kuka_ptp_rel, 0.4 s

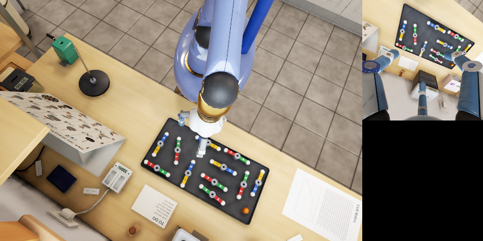R joints -4 5 6 108 -2 66 -62, 439 56 321, 3 -2 -100, 30 95 -1, 102, tips 0 -62 147, 50 29 147, -50 29 147. Torso joints 550. Base. Camera 677 28 961, -38 -5 -92, -28 96 6

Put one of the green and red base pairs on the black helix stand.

PTP_REL {A1 -4.04, A2 6.46, A3 0.33, A4 -0.81, A5 -3.12, A6 -6.50, A7 21.93}
GRIP(71.7)
SET_thumb({thumb_x 0.0, thumb_y 10.2, thumb_z 0.0})
SET_index({index_x -11.9, index_y -7.3, index_z -0.1})
SET_middle({middle_x 11.9, middle_y -7.1, middle_z -0.1})
